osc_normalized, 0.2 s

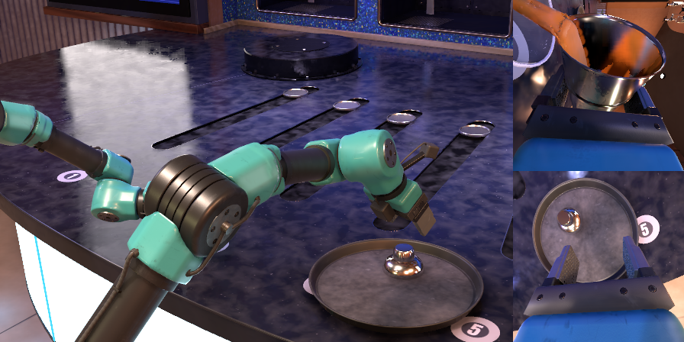R 801 -300 196, 57 -5 -82, -9 -100 0, 68. L 661 187 120, 62 -78 -3, -13 -14 98, 79. Camera -244 -1050 823, 62 69 -38, 73 -68 -5

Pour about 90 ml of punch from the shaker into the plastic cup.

[0.000, 0.000, 0.000, 0.000, 0.000, 0.000, -0.44, 0.004, 0.007, 0.013, -0.031, 0.029, -0.001, -0.38]
